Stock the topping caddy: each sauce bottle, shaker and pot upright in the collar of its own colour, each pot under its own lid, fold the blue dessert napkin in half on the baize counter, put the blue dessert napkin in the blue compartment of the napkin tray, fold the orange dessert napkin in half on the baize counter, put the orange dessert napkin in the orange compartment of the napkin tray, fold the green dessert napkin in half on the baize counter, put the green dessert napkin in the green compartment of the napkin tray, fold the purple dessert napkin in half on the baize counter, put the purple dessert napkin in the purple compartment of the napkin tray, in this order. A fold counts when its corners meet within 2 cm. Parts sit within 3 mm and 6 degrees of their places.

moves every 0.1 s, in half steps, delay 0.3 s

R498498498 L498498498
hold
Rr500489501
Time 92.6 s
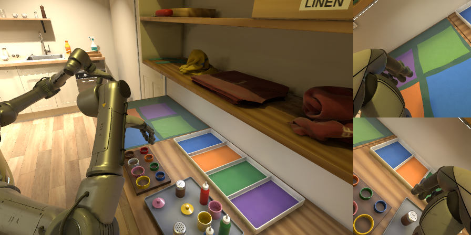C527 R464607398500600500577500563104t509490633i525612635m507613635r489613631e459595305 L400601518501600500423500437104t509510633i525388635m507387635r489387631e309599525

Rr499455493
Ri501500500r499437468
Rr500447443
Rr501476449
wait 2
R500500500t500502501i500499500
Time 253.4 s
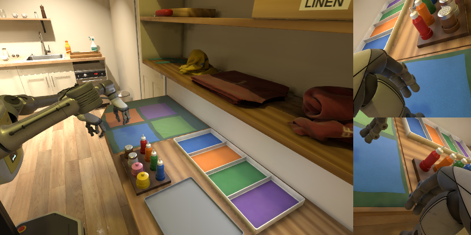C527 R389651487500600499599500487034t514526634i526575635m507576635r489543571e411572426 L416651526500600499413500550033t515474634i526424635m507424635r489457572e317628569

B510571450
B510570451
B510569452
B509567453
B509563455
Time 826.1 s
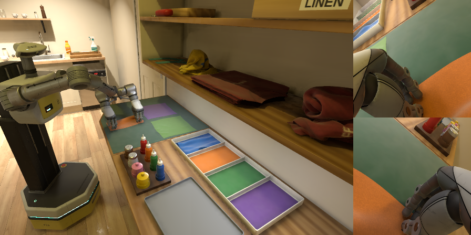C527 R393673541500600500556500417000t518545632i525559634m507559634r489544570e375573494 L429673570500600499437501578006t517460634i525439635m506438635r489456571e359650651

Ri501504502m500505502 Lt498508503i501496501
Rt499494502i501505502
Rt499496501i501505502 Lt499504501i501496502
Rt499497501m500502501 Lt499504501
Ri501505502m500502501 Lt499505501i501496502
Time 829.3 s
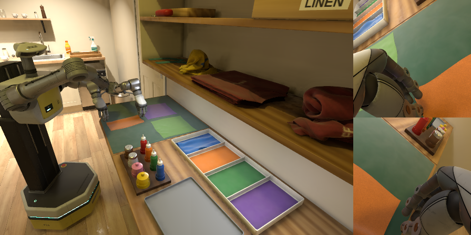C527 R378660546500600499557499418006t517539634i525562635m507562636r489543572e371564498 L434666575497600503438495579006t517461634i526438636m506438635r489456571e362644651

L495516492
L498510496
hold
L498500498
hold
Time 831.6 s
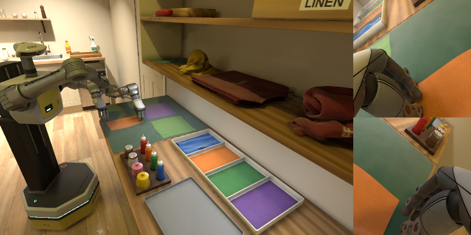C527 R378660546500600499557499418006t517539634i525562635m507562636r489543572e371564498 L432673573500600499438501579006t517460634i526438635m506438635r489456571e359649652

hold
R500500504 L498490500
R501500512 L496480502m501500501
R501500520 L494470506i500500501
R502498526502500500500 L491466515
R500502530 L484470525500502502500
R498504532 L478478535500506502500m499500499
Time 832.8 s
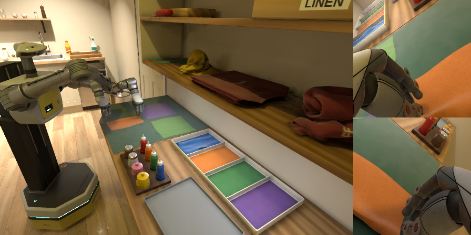C527 R379661558499600499557500418006t517539634i525562635m507562636r489543572e371567508 L427664583500600499441501581006t517460634i526439636m506438635r489456571e355644661

R499502510 L489492515500504500500
hold
hold
R498498498 L498498498
hold
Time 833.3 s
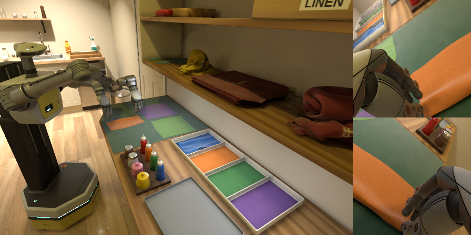C527 R379662563500600499557500418006t517539634i525562635m507562636r489543572e370569512 L424662589500600499444501583006t517461634i526439636m506438635r489456571e352642666

L500498498
L503500492
L507502484
L510504475
L514506469
L518508463
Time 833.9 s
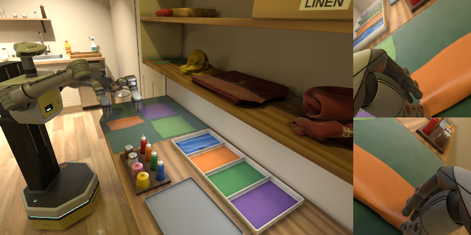C527 R379662563500600500557500418006t517539634i525562635m507562636r489543572e370569512 L425662588499600499443500583006t517461634i526439636m506438635r489456571e353643665

L520508461
L520508461
L520510461
L522514461
L520518465
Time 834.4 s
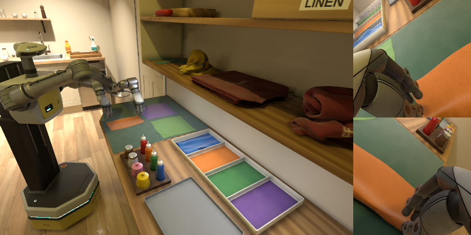C527 R379662563500600500557500418006t517539634i525562635m507562636r489543572e370569512 L430665579499600499444500583006t517461634i526439636m506438635r489456571e358644657

L514520475
L509520483
L503518492
L500514496
hold
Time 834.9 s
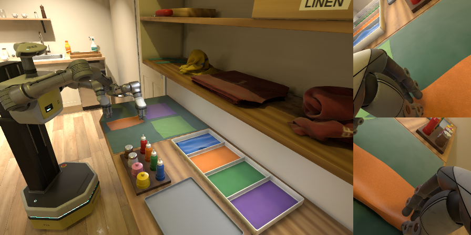C527 R379662563500600500557500418006t517539634i525562635m507562636r489543572e370569512 L435670572499600499443500582006t517461634i526439636m506438635r489456571e362646650

hold
L498498498
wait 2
L498500498
L498502498
L498504498
hold
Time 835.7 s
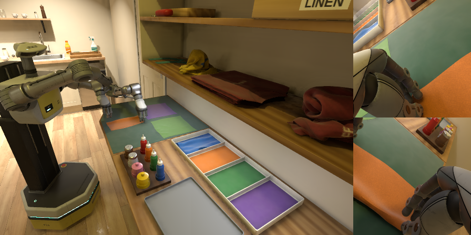C527 R379662563500600500557500418006t517539634i525562635m507562636r489543572e370569512 L436672571499600499443500582006t517461634i526439636m506438635r489456571e361647649

L498504500
hold
L494502500
L492502503i500499499
L490502503
L488502503
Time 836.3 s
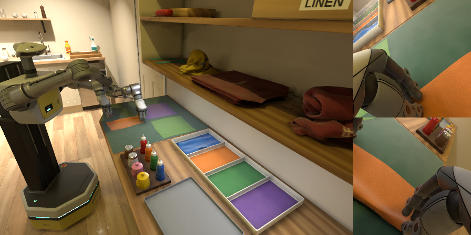C527 R379662563500600500557500418006t517539634i525562635m507562636r489543572e370569512 L435673571500600499443501582006t517461634i525439636m506438635r489456571e361647649

L486502503i500499500
L488502503m501500501
Li500500501
hold
L496502498t500502501
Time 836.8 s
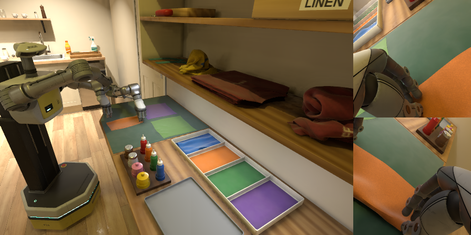C527 R379662563500600500557500418006t517539634i525562635m507562636r489543572e370569512 L433673572500600499443501582006t517460634i525437635m507438635r489456571e360648651

hold
Lt500501500
L496502500i501500500
hold
L496494500
L494484500m499500500
L492474503
L491468509i499500500
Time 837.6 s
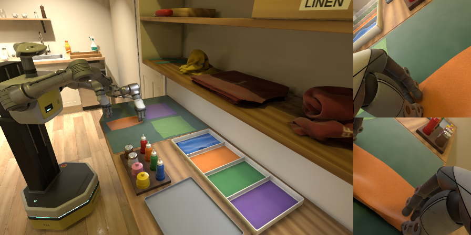C527 R379662563500600500557500418006t517539634i525562635m507562636r489543572e370569512 L433673573500600499444500583006t517461634i526438635m507438636r489456571e360648651

L485470519t500499500
L480478529
L476484536
L474486538
L474488540
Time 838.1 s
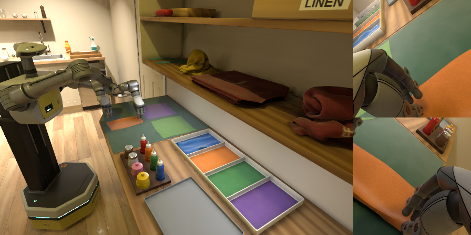C527 R379662563500600500557500418006t517539634i525562635m507562636r489543572e370569512 L430666577500600499443500582006t517461634i525438635m506438636r489456571e358645656

L476488538
L478488535
L480490529
L485492521
L489494513
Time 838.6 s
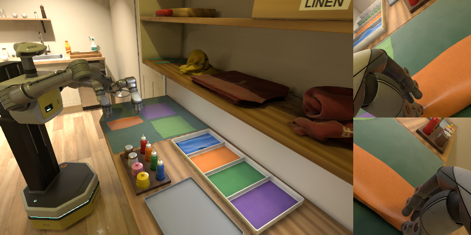C527 R379662563500600500557500418006t517539634i525562635m507562636r489543572e370569512 L424664587500600499443501582006t517460634i525438635m506438636r489456571e352644665

L492496505
L496496500
hold
hold
R498504498498500498500t500498500i500502500m500502499 L498504500t500502500i500498500m501498500
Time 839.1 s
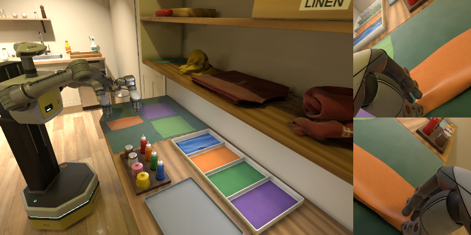C527 R379662563500600500557500418006t517539634i525562635m507562636r489543572e370569511 L422663590499600499444500583006t517460634i525438635m506438636r489456571e350643668

R498512498t499494500i500505500m500506499 L496510500498500498500t499506500i500495500m501495500
R498518498496502496500t499491500i500508500m500509500 L494516500496498496500t499509500i500491500m500491500
R500522496494502494500t498490500i500510500m500511500 L492518501494498494500t498510500i500489500m500490500
R500526496494500494500t499492500i500508500 L492522501494500496500t499508500m500492500
R500528496494500496500m500504500 L494524500494500496500
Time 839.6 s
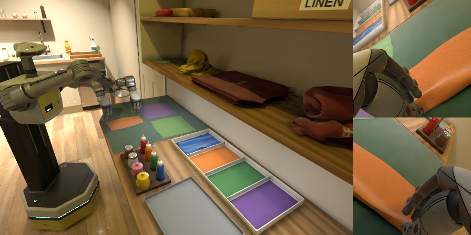C527 R379664563501600498556498418016t516534634i525567635m507567635r489543572e370570513 L421665591501600498443502582016t516465634i525434635m507433635r489456571e348645668

R500526498 L496526498
R500520498500500498500 L496522498
R500514498 L498514496
R498510498 L498508496
R498506498
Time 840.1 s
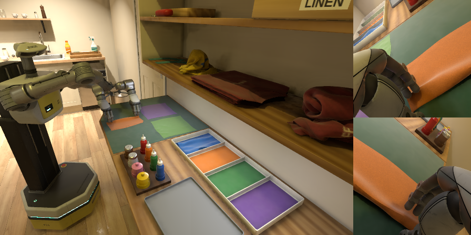C527 R379671562504600493556492417032t515527634i525575635m507575635r489543572e371575518 L421671591503600494443507582031t515473634i525426635m507426636r489456571e344650670

hold
L498498498
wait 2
L498500498
R498502498 L498504498
L498506498
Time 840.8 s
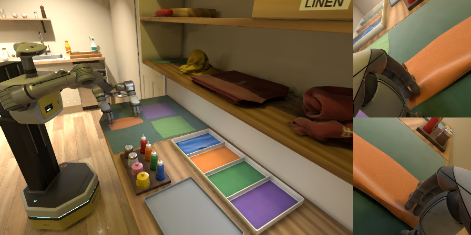C527 R379672562504600494556493418032t515527634i525575635m507575635r489543572e371576518 L421673591503600494443507582031t515473634i525426635m507425636r489456571e343650669

R500504498
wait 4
Rt500500501
hold
hold
Lt500501501
hold
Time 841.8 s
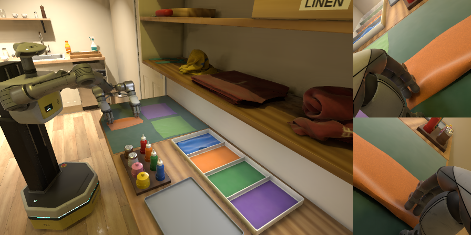C527 R379672562504600494556493418031t515527635i525575635m507575635r489543572e371576518 L421673591503600494443507582031t515473634i525426635m507425636r489456571e344650669

R500504498500500502500 L498506496502502500500
R500506496504500504500t500499500 L500508496504502502500
R500506496506500506500 L500508496506500506500
R500504496508500505500 L500506498508500505500t500501500
L498506498506500504500
R498504498
hold
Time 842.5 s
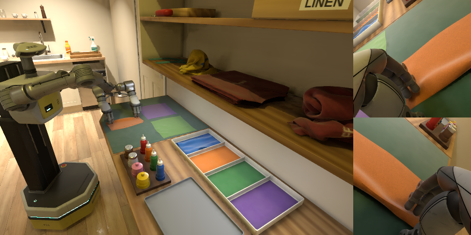C527 R380673562500600499556499417031t515527634i525574635m507574635r489543572e372576514 L421673590500600499443501582031t515473635i525426635m507426635r489456571e346649668

Rm500501501
Li501500500
Rt500499500
Lt500500499
L498506500
hold
Rm500502501 Lm499499501
Ri501501501 Lt500500501i500499501
hold
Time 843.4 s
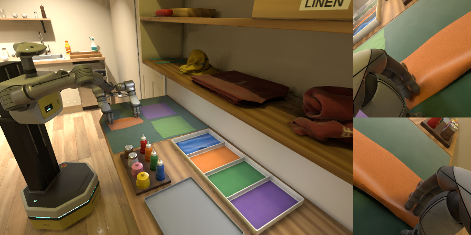C527 R380673562500600499557499418031t515527634i526574636m507574635r489543572e372576514 L421673590500600499443501582032t515474634i526426635m507425635r489456571e346649668

Rt500499499
R500504498t500502500i500498500m500499501 L500506498t500498500i500502500m500501500
R504504494t501505500i500494500m500495500 L502506494t501495500i500505500m500505500
R505504490t501507501i500494500m500495500 L505506490t501494500i500506500
R505504488t501504500i500494500m500495500 L507506486t501494500i500505500m500504500
R507504488t501504500i500496500m500496500 L507506486t501495500i500504500m500504500
R507504488t500505499i500498500m500499500r500500499 L507506486500500500500t501494499i500501500m500501500
R505504488t501513496i499495498m500496498r500501497 L507506486t502483495i499506498m500506498r500500498
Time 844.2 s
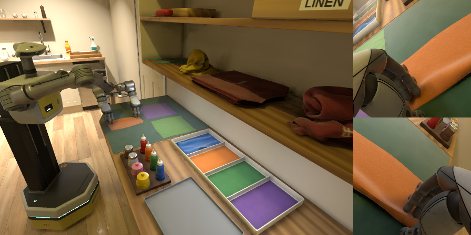C527 R380673560500600499556499417020t515532635i526567635m507568635r489543572e373576512 L422673589500600499443500582021t515470635i525433635m506431635r489456571e348649666

R505504490t502522493i499492497m500492497r500500497 L507506488t503473491i499510497m500510496r500500497
R503504492t501512497i499496499m500496499r500500497 L505504490t502477492i499509497r500500497
R502504494t500508497i500497499m500497499r500500497 Lt500491497i500504499m500503499r500500497
Rt500505499i500498500m500499500r500500497 L498502498t497514505i501492503m500493504r500500503
Rt499502500i500499501m500500501r500500497 L498504498i501491503
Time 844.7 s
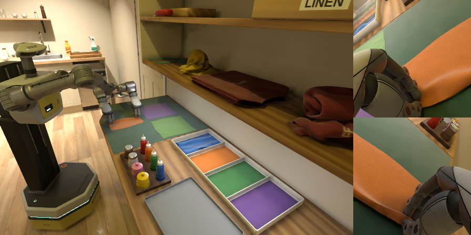C527 R382673558500600499556500417001t518544632i525560633m507561633r489543569e373576510 L424673586499600499443500582000t519451630i525441633m507442631r489456568e350649664

Rt499499501i500500501m500502502r500501497 Li501490503
Rt499499501r500501497 L500506498t499507502i501490503m500495502r500500501
Rt499499501m500501501r500501498 Lt499507502i502490503m501495502
Rt499499501r500501500 Lt499508502m501494502
Rr500500502 Lt498509501i502489502
